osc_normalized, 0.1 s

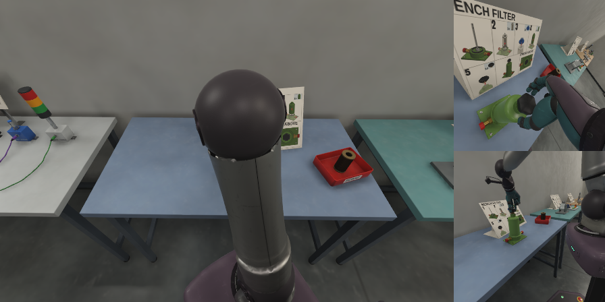R 475 -178 220, -1 1 -100, 6 -100 -1, 60, tips 15 9 125, 24 84 126, 6 85 125, -10 40 66, -21 39 60. Base. Camera 12 117 742, 60 -32 -73, -47 -88 0

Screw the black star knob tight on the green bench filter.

[0.000, 0.000, 0.000, 0.000, 0.000, 0.239, -0.25, 0.000, 0.000, 0.000, 0.000, 0.000, 0.000, 0.000, 0.000, 0.000, 0.000, 0.000, 0.000, 0.000, 0.000, 0.000, 0.000, 0.000, 0.000]
